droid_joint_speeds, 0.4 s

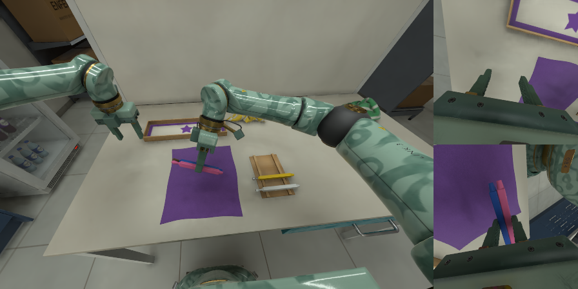R joints 88 17 -82 88 -103 101 -46, 424 22 926, -41 32 -85, -90 3 44, 26. L joints 112 42 -109 86 -109 95 -167, 563 262 939, 0 0 -100, 0 -100 0, 60. Torso joints 275. Base. Head -6 49. Camera 170 -7 1308, 66 -6 -75, -10 -100 0

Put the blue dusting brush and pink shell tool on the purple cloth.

[0.53, -0.29, -0.56, -0.21, -0.10, -0.17, -0.02, 0.81, 0.00, 0.00, 0.00, 0.00, 0.00, 0.00, 0.00, 0.45, -0.002, 0.000, 0.000, 0.000, 0.00, 0.00]
